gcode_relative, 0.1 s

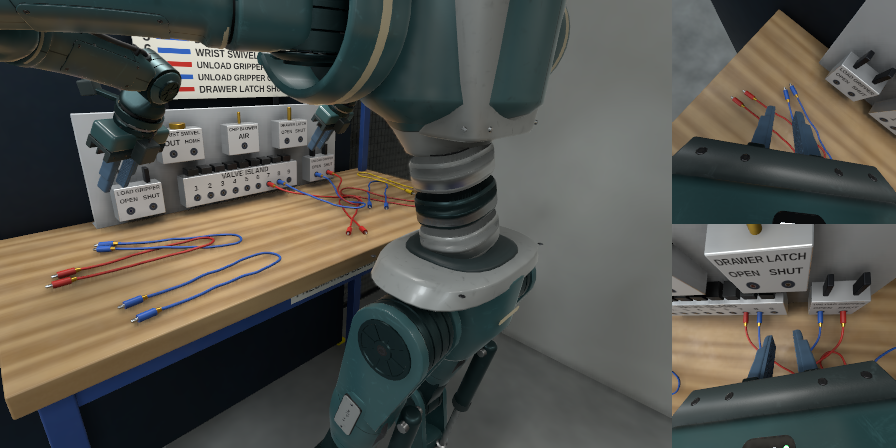R 529 -177 153, 55 13 -82, 22 -97 0, 26. L 438 352 156, 49 27 -83, 45 -89 -2, 26. Base. Camera -289 499 345, 68 -63 -38, -67 -74 3

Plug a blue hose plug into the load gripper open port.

T1 G91 G1 X-8.3 Y-19.7 Z16.0 A0.0 B-0.1 C2.6 S26.1
T2 G91 G1 X-17.3 Y6.7 Z-10.4 A0.2 B-0.2 C8.3 S25.7
